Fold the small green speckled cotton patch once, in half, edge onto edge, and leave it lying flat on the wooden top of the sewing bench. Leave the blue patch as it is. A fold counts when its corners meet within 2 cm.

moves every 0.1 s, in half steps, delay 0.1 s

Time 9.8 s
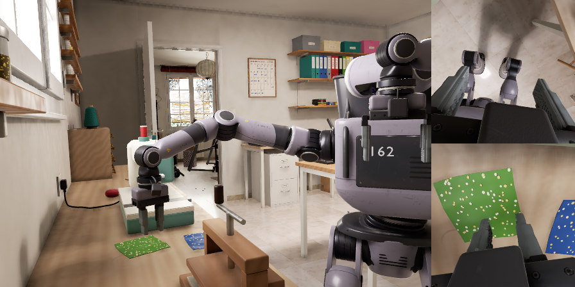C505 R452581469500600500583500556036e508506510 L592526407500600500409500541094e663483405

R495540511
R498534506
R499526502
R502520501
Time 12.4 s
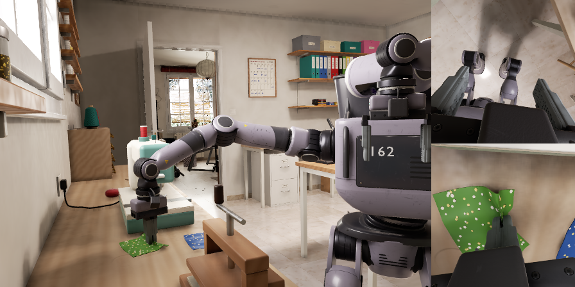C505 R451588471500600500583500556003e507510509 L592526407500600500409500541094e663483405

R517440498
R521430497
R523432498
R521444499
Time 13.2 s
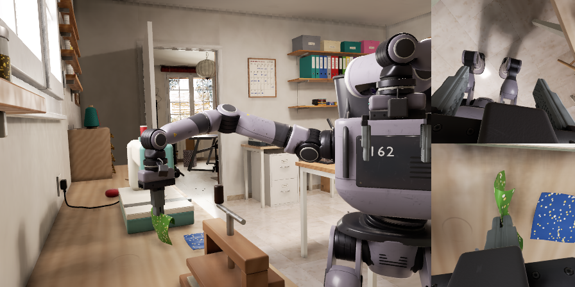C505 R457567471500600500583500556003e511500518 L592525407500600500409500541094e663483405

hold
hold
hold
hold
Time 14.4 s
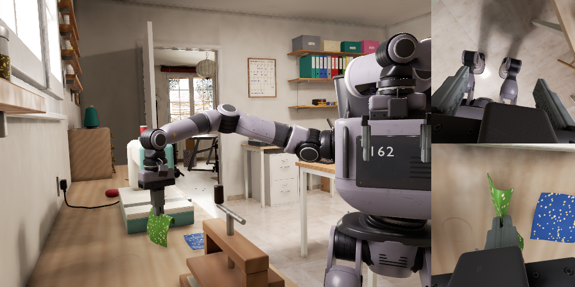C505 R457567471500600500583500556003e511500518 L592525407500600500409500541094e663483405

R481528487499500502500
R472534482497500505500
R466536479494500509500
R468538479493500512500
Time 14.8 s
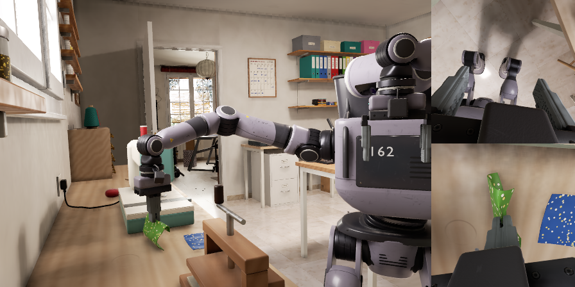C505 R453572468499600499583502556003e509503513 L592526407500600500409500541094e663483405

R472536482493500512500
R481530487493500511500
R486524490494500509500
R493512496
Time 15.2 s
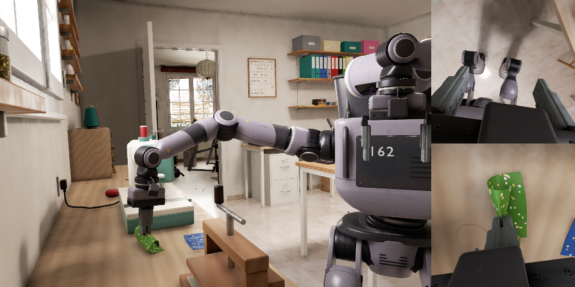C505 R448580464490599494582511556003e508506510 L592525407500600500409500541094e663483405

hold
hold
hold
R502510501
R503518503500498500500
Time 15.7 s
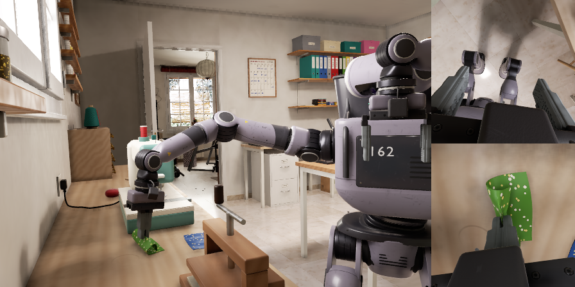C505 R447581464488599492582514556003e508507510 L592525407500600500409500541094e663483405

R505520505
R507518506498498499500
R507514506
R505512505500498500527
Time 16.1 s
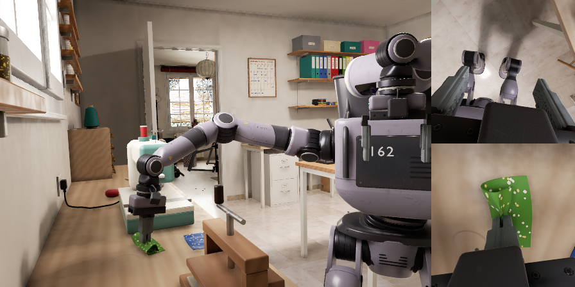C505 R448585465489599492581514557003e508508511 L592525407500600500409500541094e663483405

hold
hold
hold
R500496500500500500504
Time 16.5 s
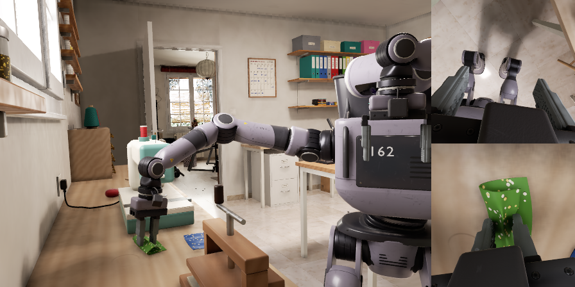C505 R448587465489599492581514557028e508508512 L592525407500600500409500541094e663483405

R500478500
R501462498500506500521
R500458494497534497500
R499464489493566494523
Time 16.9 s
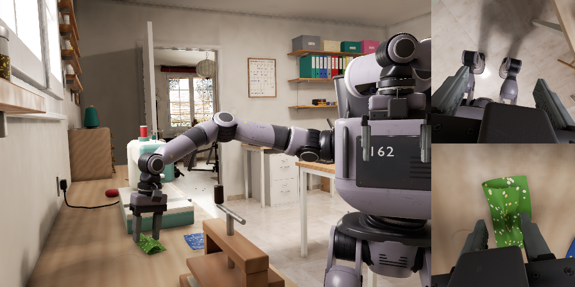C505 R448583465489599492582514556055e508507513 L592525407500600500409500541094e663483405

R497476487491590494500
R493484486489602493516
R492490492488606493500
R490496497488610493500
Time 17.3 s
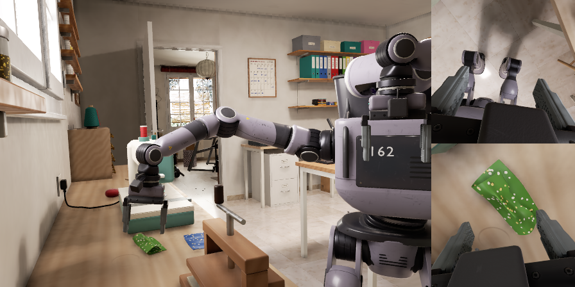C505 R448577463489599492599511497094e509503509 L592525407500600500409500541094e663483405

R492500500489608493500
R491502502489598493500
R496500501493560496500
hold
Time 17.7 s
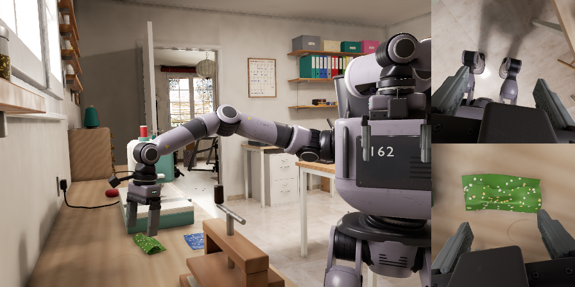C505 R446576462489599492567501426094e510502505 L592526407500600500409500541094e663483405

R500500500500502500500
hold
R500504500500500500478
R499516498500504500500
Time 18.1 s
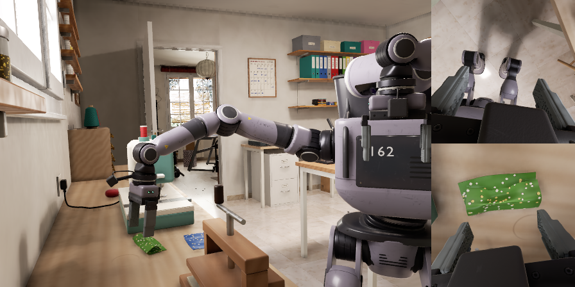C505 R445576462489599492560500420094e510502504 L592525407500600500409500541094e663483405

R497530497500510500500
R496534499500510500500
R496530499500508500500
R498524499
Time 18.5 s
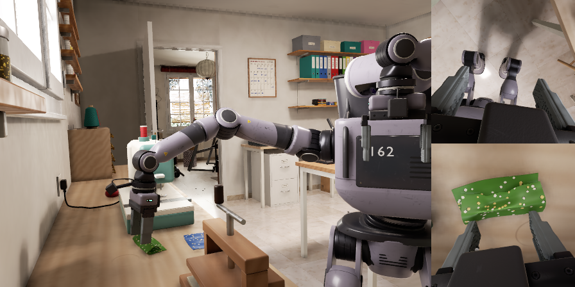C505 R445582462489599492555500416072e509504503 L592526407500600500409500541094e663483405

R500522500
R500518500
R498514499
R498510499
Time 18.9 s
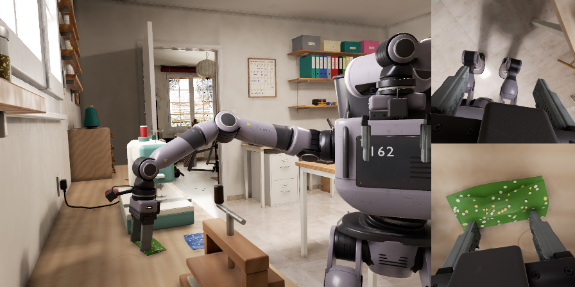C505 R445587462489599493554500416072e509507501 L592525407500600500409500541094e663483405

R500506500
R500504500
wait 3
R500506500
hold
R498508499
hold
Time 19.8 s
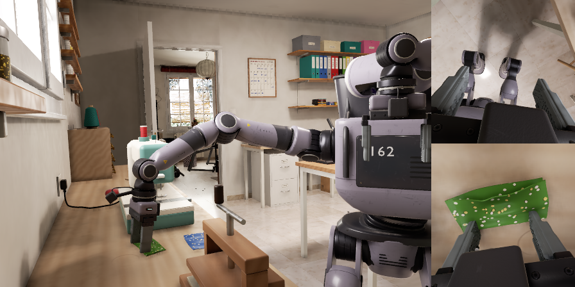C505 R445588462489599492554500416072e508508501 L592525407500600500409500541094e663483404

hold
R499492502
R500470500502500501513
R504442501
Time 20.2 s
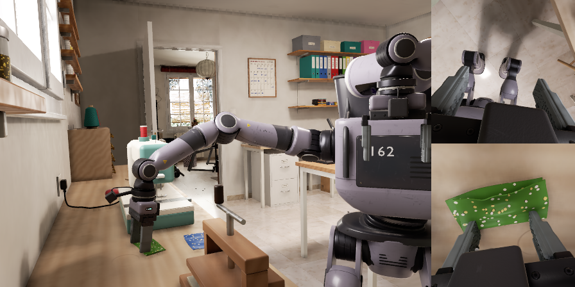C505 R444587462489599492554500416072e508507501 L592526407500600500409500541094e663483404

R510418503500500500522
R519406505
R529402508
R533410509
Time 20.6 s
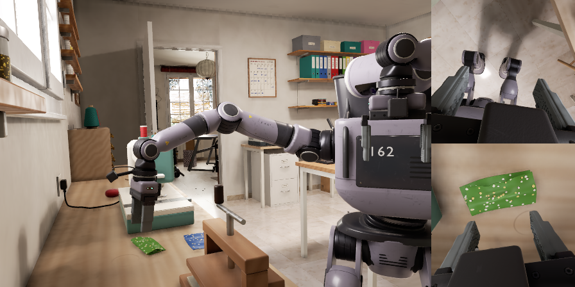C505 R446573462488599492554500416074e511498505 L592525407500600500409500541094e663483405

R530430510
R519462507
R508488502
hold
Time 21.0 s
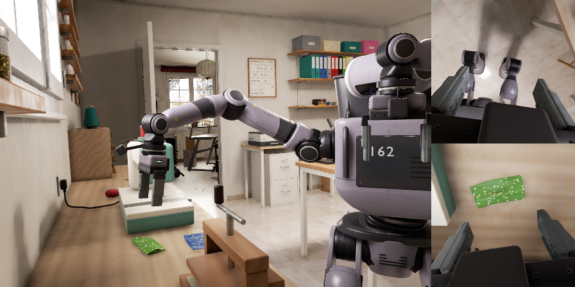C505 R453555465488599492554500416094e515489512 L592525407500600500409500541094e663483405

hold
hold
hold
hold
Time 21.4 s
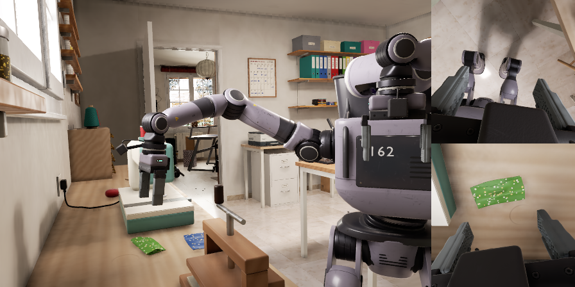C505 R453555465489599493554500416094e516488512 L592525407500600500409500541094e663483405

hold
hold
hold
hold
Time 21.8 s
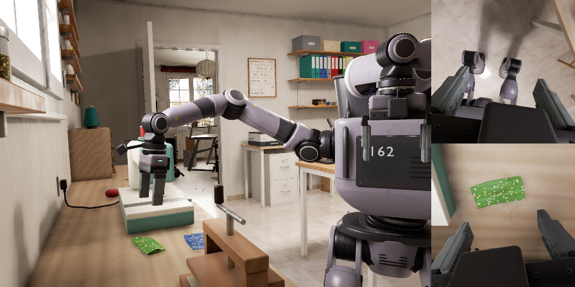C505 R453555464489599493554500416094e516488512 L592525407500600500409500541094e663483405

done
